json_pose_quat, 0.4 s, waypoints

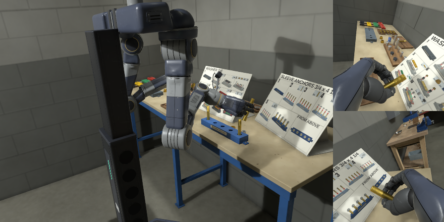R 449 -184 192, 87 2 -49, 2 -100 -1, 10, tips 15 34 124, 24 58 125, 6 58 125, -10 43 56, -22 42 51. L 462 308 180, 74 0 -67, 0 -100 1, 10, tips 15 -35 124, 23 -60 125, 7 -59 125, -10 -43 56, -22 -42 51. Base. Camera -346 -904 595, 43 83 -35, 87 -49 -8
{"right": {"position": [0.449, -0.184, 0.192], "rotation": [0.008, -0.864, -0.004, -0.504], "gripper": 0.010, "thumb": [0.015, 0.034, 0.124], "index": [0.024, 0.058, 0.125], "middle": [0.006, 0.058, 0.125], "ring": [-0.010, 0.043, 0.056], "little": [-0.022, 0.042, 0.051]}, "left": {"position": [0.462, 0.308, 0.180], "rotation": [0.003, 0.914, 0.001, 0.406], "gripper": 0.010, "thumb": [0.015, -0.035, 0.124], "index": [0.023, -0.060, 0.125], "middle": [0.007, -0.059, 0.125], "ring": [-0.010, -0.043, 0.056], "little": [-0.022, -0.042, 0.051]}, "base": [0.000, 0.000, 0.000]}

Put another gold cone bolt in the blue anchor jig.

{"right": {"position": [0.422, -0.110, 0.185], "rotation": [0.034, -0.757, -0.011, -0.652], "gripper": 0.000, "thumb": [0.017, 0.048, 0.120], "index": [0.023, 0.051, 0.122], "middle": [0.006, 0.052, 0.122]}, "left": {"gripper": 0.000, "thumb": [0.017, -0.048, 0.119], "index": [0.022, -0.053, 0.123], "middle": [0.006, -0.053, 0.122], "ring": [-0.011, -0.042, 0.056]}}
